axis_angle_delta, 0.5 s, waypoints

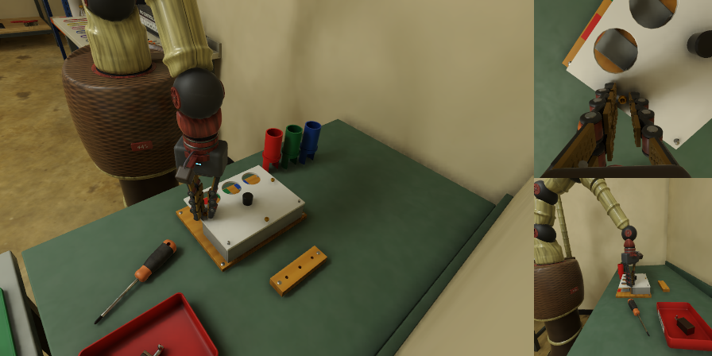R 569 105 85, -1 -1 -100, 53 85 -1, 15. Base. Camera 1033 8 581, -68 36 -64, 40 91 9

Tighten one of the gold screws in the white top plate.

position: 0.0 0.0 -0.1; rotation: 0.01 -0.01 1.00 30.5; gripper: 0.7
base: 0.0 0.0 0.0
